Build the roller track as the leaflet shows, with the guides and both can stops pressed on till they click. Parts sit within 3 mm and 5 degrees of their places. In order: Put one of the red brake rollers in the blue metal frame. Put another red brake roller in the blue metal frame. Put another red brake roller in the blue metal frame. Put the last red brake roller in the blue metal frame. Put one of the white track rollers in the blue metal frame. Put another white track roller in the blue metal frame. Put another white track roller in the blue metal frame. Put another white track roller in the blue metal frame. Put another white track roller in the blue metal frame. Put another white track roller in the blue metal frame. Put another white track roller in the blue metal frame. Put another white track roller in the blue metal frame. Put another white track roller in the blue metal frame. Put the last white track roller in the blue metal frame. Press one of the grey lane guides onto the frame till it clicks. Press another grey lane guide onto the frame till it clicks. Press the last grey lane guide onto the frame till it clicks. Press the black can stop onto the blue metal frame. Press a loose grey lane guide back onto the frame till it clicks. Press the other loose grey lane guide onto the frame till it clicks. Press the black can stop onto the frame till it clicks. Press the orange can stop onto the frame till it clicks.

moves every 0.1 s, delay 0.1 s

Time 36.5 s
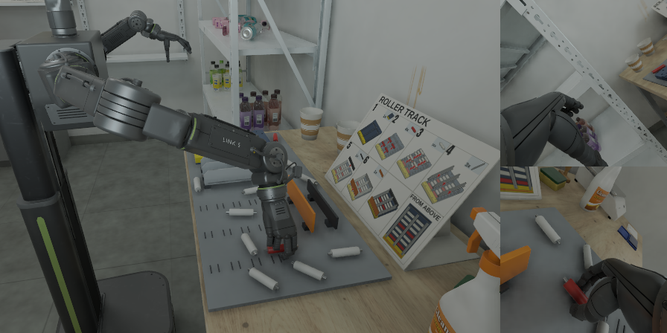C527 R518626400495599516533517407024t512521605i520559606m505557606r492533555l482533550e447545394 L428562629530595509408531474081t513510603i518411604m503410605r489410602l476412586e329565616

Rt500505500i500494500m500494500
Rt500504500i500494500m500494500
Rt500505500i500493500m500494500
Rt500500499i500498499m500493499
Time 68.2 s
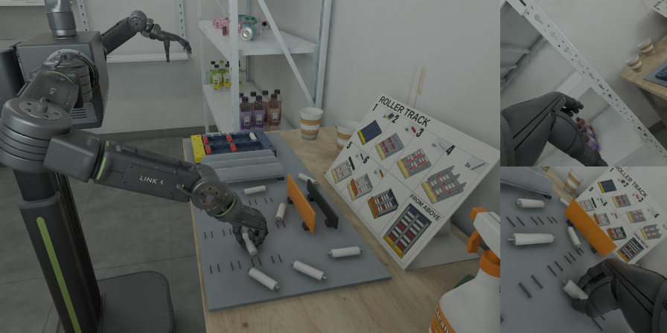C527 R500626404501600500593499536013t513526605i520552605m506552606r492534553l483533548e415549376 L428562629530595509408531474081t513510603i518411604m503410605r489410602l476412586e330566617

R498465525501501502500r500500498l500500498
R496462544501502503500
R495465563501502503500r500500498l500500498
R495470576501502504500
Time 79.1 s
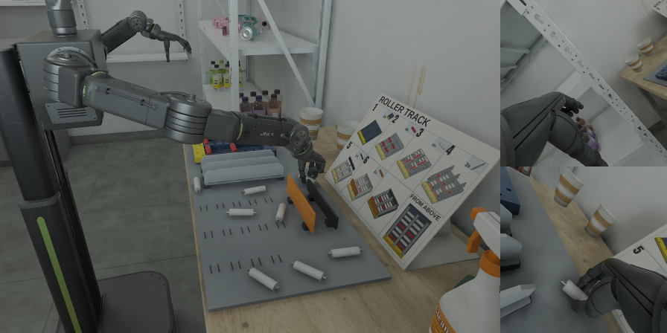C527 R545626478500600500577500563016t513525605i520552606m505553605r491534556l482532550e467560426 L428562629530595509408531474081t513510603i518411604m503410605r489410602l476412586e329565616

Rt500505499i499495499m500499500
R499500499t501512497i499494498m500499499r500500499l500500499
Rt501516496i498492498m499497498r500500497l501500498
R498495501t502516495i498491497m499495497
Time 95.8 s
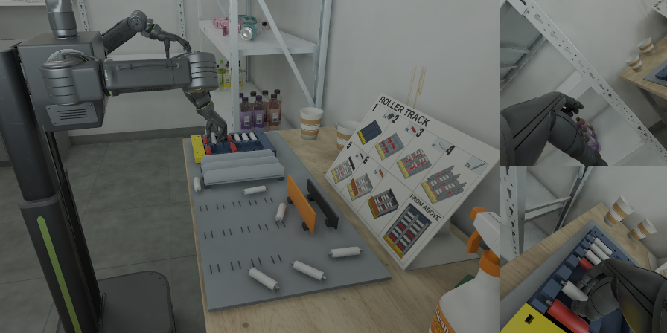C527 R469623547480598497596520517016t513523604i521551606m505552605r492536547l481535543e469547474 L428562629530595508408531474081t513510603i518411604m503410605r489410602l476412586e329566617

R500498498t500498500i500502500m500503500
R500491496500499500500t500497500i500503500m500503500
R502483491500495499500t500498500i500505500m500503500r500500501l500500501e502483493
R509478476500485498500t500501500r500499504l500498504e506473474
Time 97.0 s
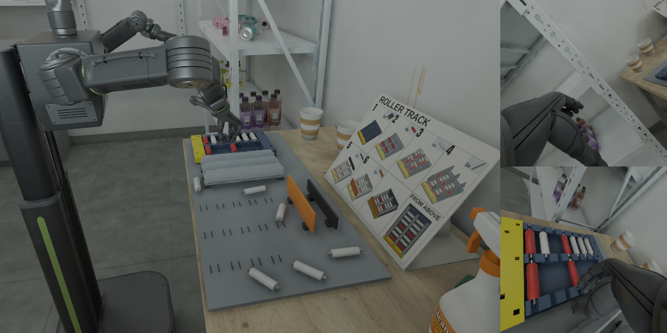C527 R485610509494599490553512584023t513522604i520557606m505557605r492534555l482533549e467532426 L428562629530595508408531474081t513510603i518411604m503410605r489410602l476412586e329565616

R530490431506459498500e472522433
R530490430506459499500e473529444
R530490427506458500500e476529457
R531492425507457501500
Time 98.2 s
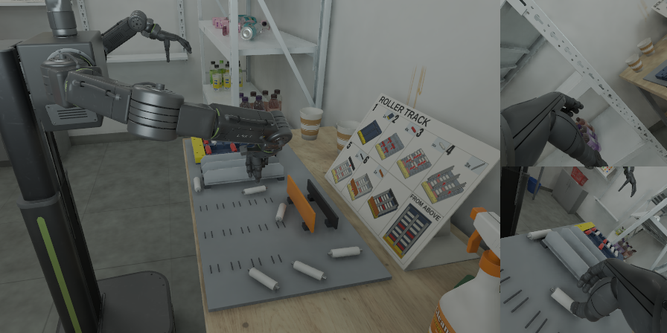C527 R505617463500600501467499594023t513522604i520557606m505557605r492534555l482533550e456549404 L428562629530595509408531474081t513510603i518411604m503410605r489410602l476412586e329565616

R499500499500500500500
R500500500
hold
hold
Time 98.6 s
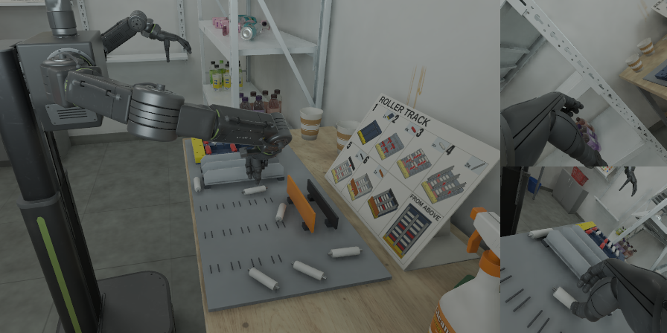C527 R505618463500600500467499594023t513522604i520557606m505557605r492534555l482533550e457550404 L428562629530595509408531474081t513510603i518411604m503410605r489410602l476412586e329565616

R499499500
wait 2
R499499499
R499500499t500498500i500502500m500503500
R499505499t500496500i500504500m500504500
R499512499500499500500
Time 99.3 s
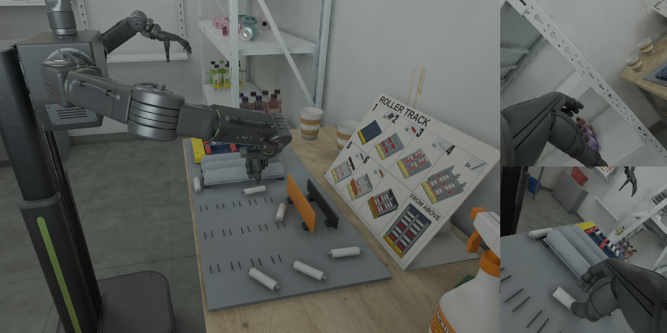C527 R505618463500600500467499594025t513521604i520558606m505558605r492534555l482533550e456550404 L428562629530595509408531474081t513510603i518411604m503410605r489410602l476412586e329565616

R500518499
R500521499
R500518499
R499514499
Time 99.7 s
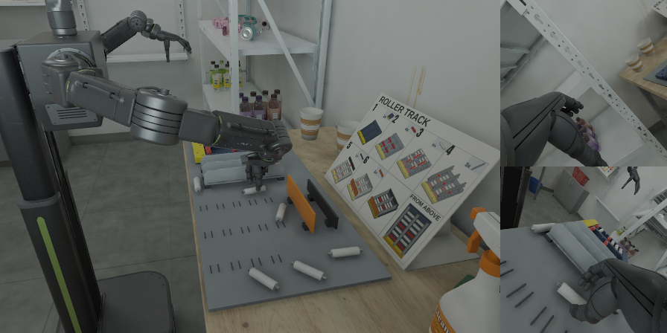C527 R505623462499600500466499594030t513518604i520561606m505561605r492534555l482533550e457552406 L428562629530595509408531474081t513510603i518411604m503410605r489410602l476412586e329565616

hold
hold
hold
R499500499
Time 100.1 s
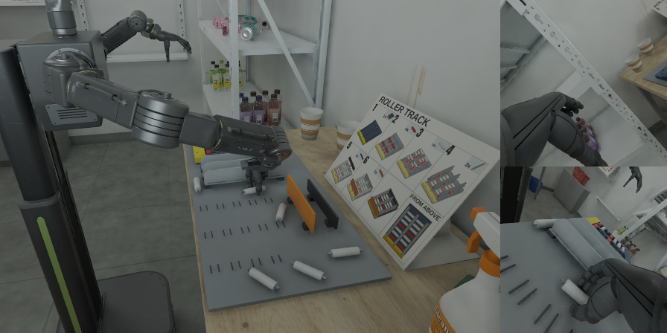C527 R505626462499600500466499594030t513518604i520561606m505561605r492534555l482533550e458554406 L428562629530595509408531474081t513510603i518411604m503410605r489410602l476412586e329565616

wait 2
R499500499t500505500i500494499m500495500
hold
Rt500505500i500494500m500495500
R499500500t500504500i500496500m500495500
Rt500504500i500496500m500495500
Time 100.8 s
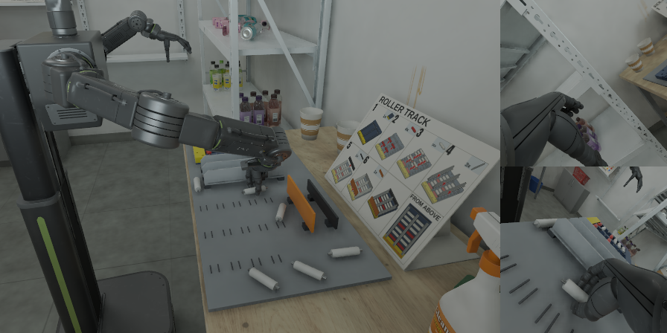C527 R505626462499600500466499594020t513523604i520555605m505556605r492534555l482533550e457554406 L428562629530595509408531474081t513510603i518411604m503410605r489410602l476412586e329565616

Rt500504500i500495500m500495500
Rt500499500i500495500m499500500
Rt500504499i500499499m500499499
R499500499t501509497i499498498m500497498r500500499l500500499
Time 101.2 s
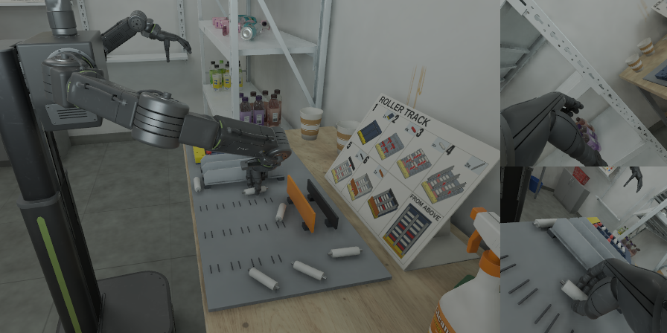C527 R505626462499600500466499594016t513523605i520551606m505552605r492534555l482533550e458554406 L428562629530595509408531474081t513510603i518411604m503410605r489410602l476412586e329565616

Rt501514496i499497499m500495498r500500497l500500498
Ri499496499m500495498l501500498
Rt501511497i499495499m500494498l501500498
R499499500i499494498r500500498l501500498
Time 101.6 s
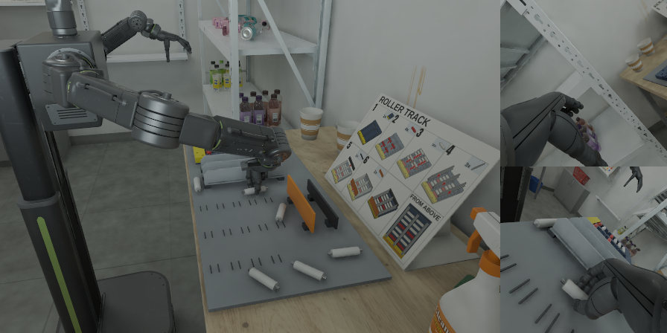C527 R505626462499600500466499594014t513526604i520552605m505552605r492534553l482533548e457554406 L428562629530595509408531474081t513510603i518411604m503410605r489410602l476412586e329565616

Rr500500498l500500498
hold
Rr500500498l500500498
hold
hold
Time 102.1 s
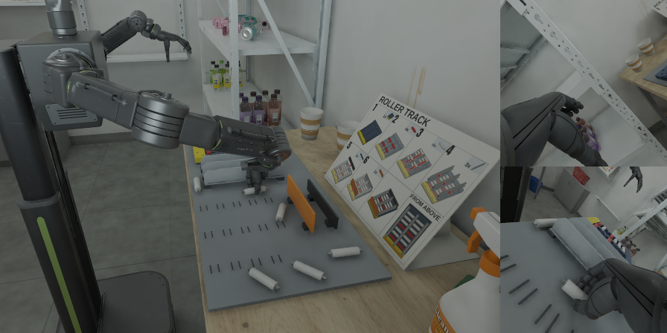C527 R505626462499600500466499594013t513526604i520552605m506552605r492534550l482533545e458554406 L428562629530595509408531474081t513510603i518411604m503410605r489410602l476412586e329565616

R498491500i499495499r500501498l500501499
R498481501500501500500
R496466506500505500500e496482492
R493457515501510501500
R488456531501520502500
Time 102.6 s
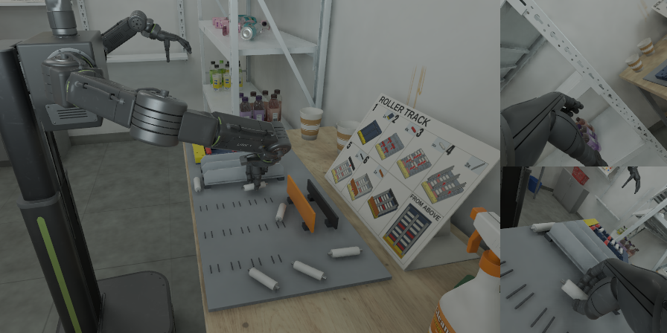C527 R505621463500600500468500595014t513526604i519552605m506552605r492534548l482534544e457552405 L428562629530595509408531474081t513510603i518411604m503410605r489410602l476412586e329565616

R484461546502529504500
R481470556503535504500e498480498
R479478561504538504500e503476505
R478484562505539503500
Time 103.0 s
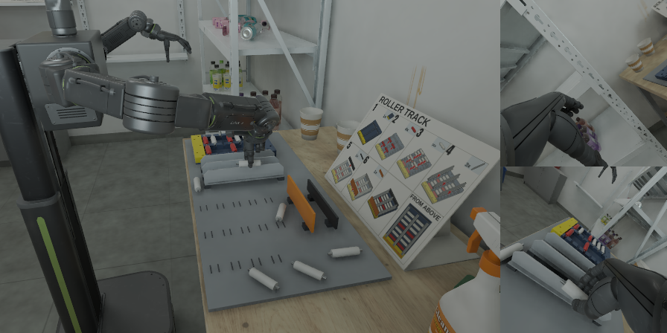C527 R501609475497600501494499600014t513526604i519552605m506552605r492535548l482534544e455545402 L428562629530595509408531474081t513510603i518411604m503410605r489410602l476412586e329565616

R477488561505539503500
R477490559506537503500e515471528
R477493557506534502500e517489529
R477495558506534501500
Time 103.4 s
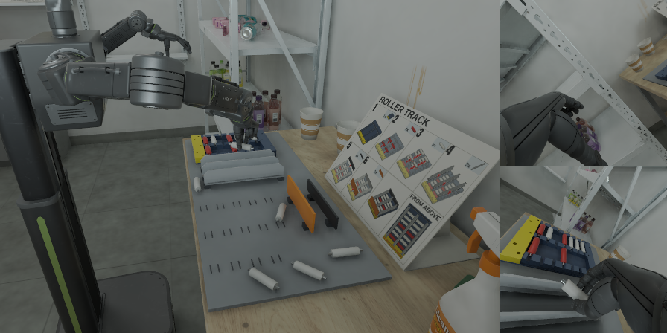C527 R494605495496600506537496593013t513526604i519552605m506552605r492535548l482534544e459535408 L428562629530595509408531474081t513510603i518411604m503410605r489410602l476412586e329565616

R477497560507536500500
R477499564508539499500
R476501567508541498500t500511497i500495498r499501499l500501499e527531568
R475504570508541498500e523529584 Le500500500
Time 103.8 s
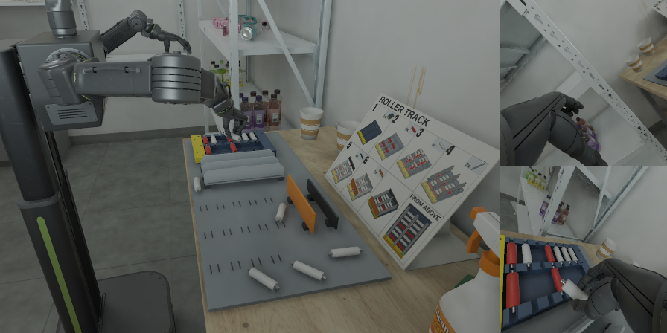C527 R487604514497599512570493572013t513526604i519552605m506552605r492535548l482534544e466539421 L428562629530595509408531474081t513510603i518411604m503410605r489410602l476412586e329565616

R473509572508541498500e516519601
R473516567507536498500e507508605
R477523558505528497500e496499599
R483527542503518497500e491496577
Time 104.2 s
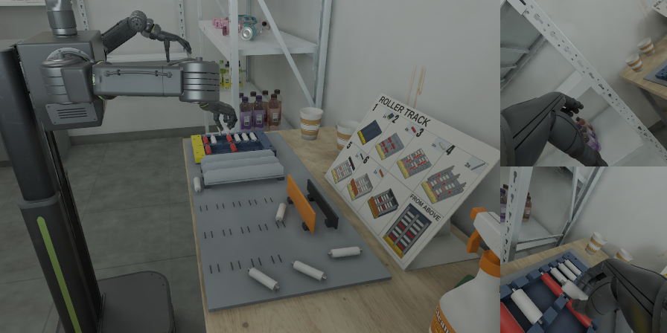C527 R480607537505598519593489534013t513526604i520552605m506552605r491535547l482535543e472545449 L428562629530595509408531474081t513510603i518411604m503410605r489410602l476412586e329565616

R490526524501510498500e491500551
R495520509e494502527
hold
R499505499
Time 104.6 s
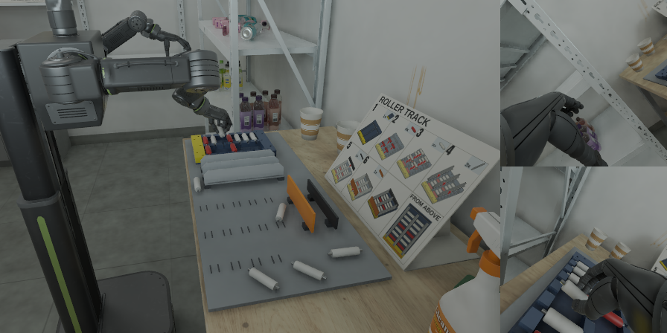C527 R476616548510598520597486519013t513526604i520551605m506552605r491535547l482535543e470545469 L428562629530595508408531474081t513510603i518411604m503410605r489410602l476412586e329565616

hold
hold
hold
hold
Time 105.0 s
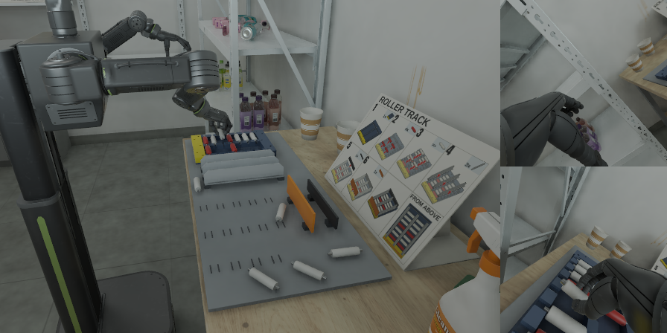C527 R476617548510598520597486518013t513526604i520551605m506552605r491535547l482535543e470545470 L428562629530595509408531474081t513510603i518411604m503410605r489410602l476412586e329565616

hold
hold
Rt502511497i499496499m499494498r500501500
R500499498
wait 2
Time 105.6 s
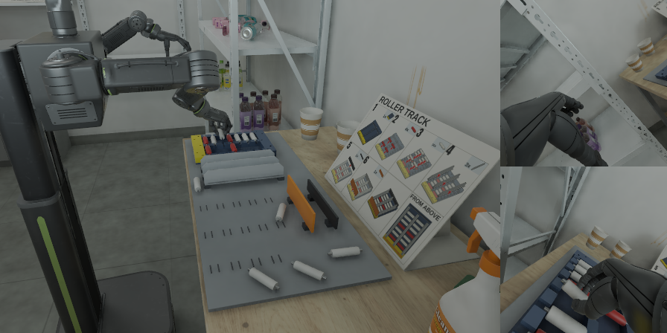C527 R476617548510598519597486518014t514525604i520552605m505551605r491536547l482535543e470545470 L428562629530595509408531474081t513510603i518411604m503410605r489410602l476412586e329565616

hold
R500503499
R500507499
R500509499
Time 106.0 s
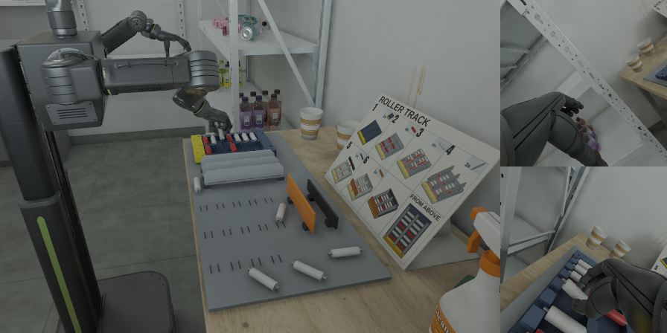C527 R476617548510598519597486518013t514525604i520552605m505551605r491536547l482535543e470545470 L428562629530595509408531474081t513510603i518411604m503410605r489410602l476412586e329565616

R500509498499500499500
R500507497498500499500
R500505496495500499500
R500503497492500498500t500511497m500495498
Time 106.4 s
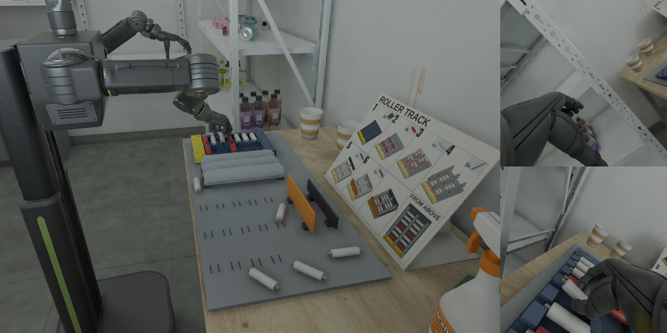C527 R476621548511598517597486519013t514525604i520552605m505551605r491536547l482535543e470547471 L428562629530595509408531474081t513510603i518411604m503410605r489410602l476412586e329565616

R500503499488500497500
R499502500488500497500e494492521
R499501501490500498500
R499500500493500499500e494490516
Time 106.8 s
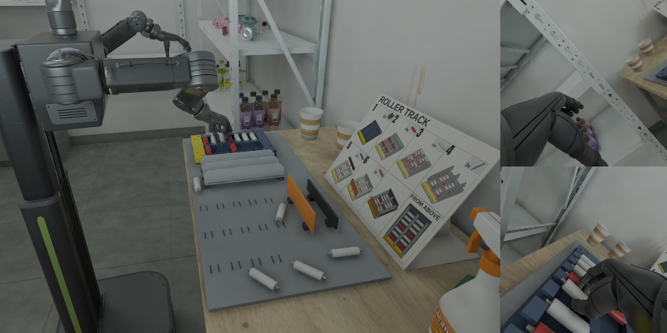C527 R476622548514599506597485520013t514526604i520552605m505551605r491536547l482535543e468547475 L428562629530595508408531474081t513510603i518411604m503410605r489410602l476412586e329565616

hold
hold
Rt499511497
hold
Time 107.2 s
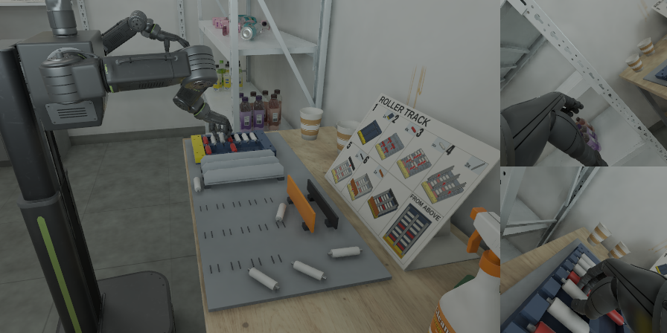C527 R476622548514599502597486521013t514526604i520552605m505551605r491536547l482535543e467544478 L428562629530595508408531474081t513510603i518411604m503410605r489410602l476412586e329565616

hold
R499498498t499506498i500498499m500498499
Rt501500500i500500501m500499500
R500498498t500499500i500501500m500501500
Rt500499500i500502500m500502500
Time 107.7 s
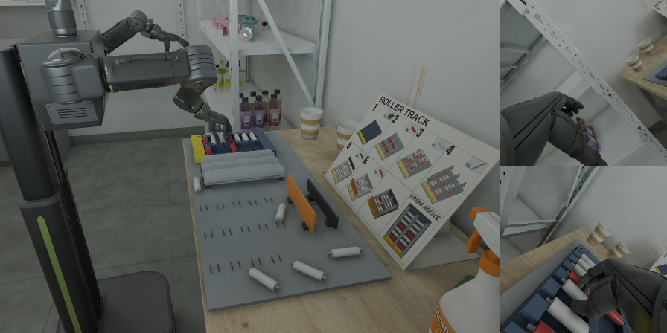C527 R476621548514599502597486521016t514524605i520553606m506552606r491536547l482535543e467544478 L428562629530595508408531474081t513510603i518411604m503410605r489410602l476412586e329565616

Rt500498500
Ri500502500
R499499499t499500500m500502500r500500501l500500501
R499498499r500500503l500498504
R499490497r500499503l500499503e499488501
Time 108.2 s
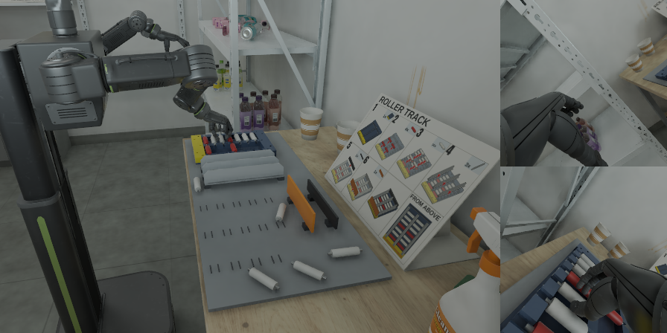C527 R476621547514599502597486521020t514523605i520555605m506555605r491536548l482535543e467544478 L428562629530595509408531474081t513510603i518411604m503410605r489410602l476412586e329565616

R500481492500499500500m500501500r500498505l501498503e500477496
R504476474500497501500l501499504e505468477
R509476453500495502500r500500503e509466456
R513480432499492504500r500500502e511468431
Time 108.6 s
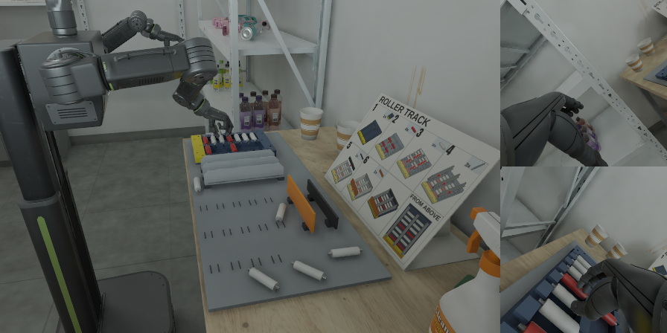C527 R477617545514599502596486522020t513523605i520555605m506556605r491534553l482532547e468538476 L428562629530595508408531474081t513510603i518411604m503410605r489410602l476412586e329565616

R515483418499491505500e509478411
R516488411498490505500r500500501e502485400
R515491410498490506500r500500501e493500389
R515493410498490506500e480515383
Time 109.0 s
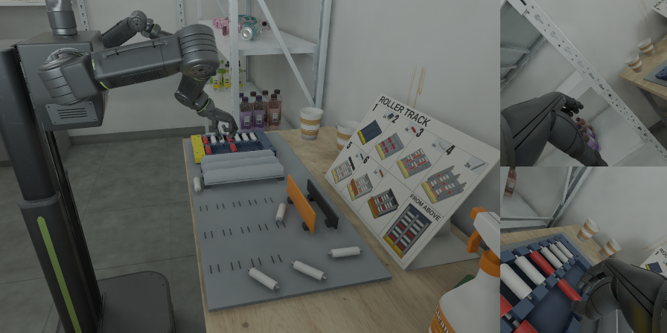C527 R481611522510600502595490531020t513523605i520555605m506556605r491534555l482532549e471530451 L428562629530595508408531474081t513510603i518411604m503410605r489410602l476412586e329565616

R516494409498490505500e466523383
R516496408498490505500e451527388
R516496408498490504500e439527399
R516497408498490504500e432526414
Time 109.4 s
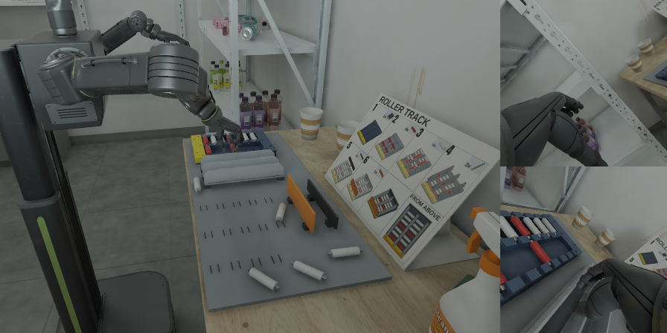C527 R487609493503600501591497542020t513523605i520555605m506556605r491534555l482532550e462535413 L428562629530595508408531474081t513510603i518411604m503410605r489410602l476412586e329565616

R516498408497490504500
R517498408497490504500
R517499408497490504500
R517500409497490504500
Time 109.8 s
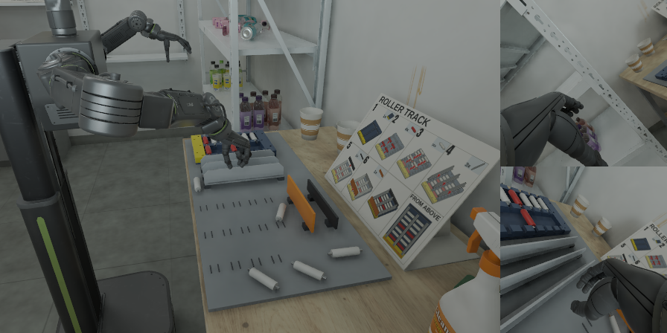C527 R492608463498600499586502552020t513523605i520555605m506556605r491534555l482532550e439542388 L428562629530595508408531474081t513510603i518411604m503410605r489410602l476412586e329565616

R517501410497490504500
R517501410497490504500
R516502410497490503500
R516503409497490503500
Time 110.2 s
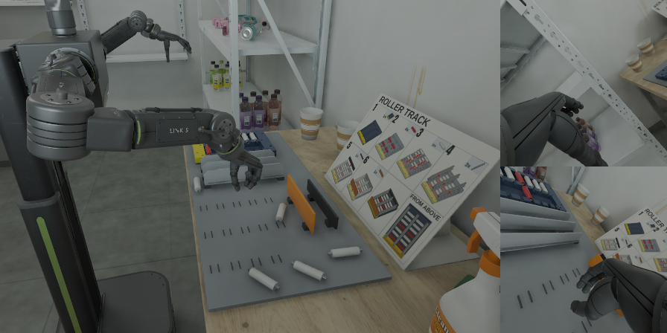C527 R498609430493600495578509561020t513523605i520555605m506556605r491534555l482532550e422547379 L428562629530595509408531474081t513510603i518411604m503410605r489410602l476412586e329565616

R516504409497490503500
R516505409496490503500
R516507412496491503500
R514510420496492502500
